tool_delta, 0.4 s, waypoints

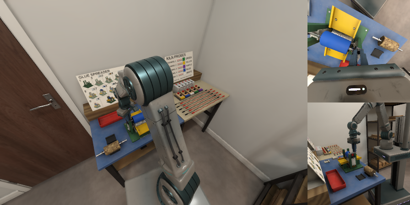R -173 552 456, 0 100 1, -48 1 -87, 9. Base. Camera 1542, 0 66 75, 100 0 0

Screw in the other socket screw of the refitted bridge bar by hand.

R500500500500499411514 B500500500
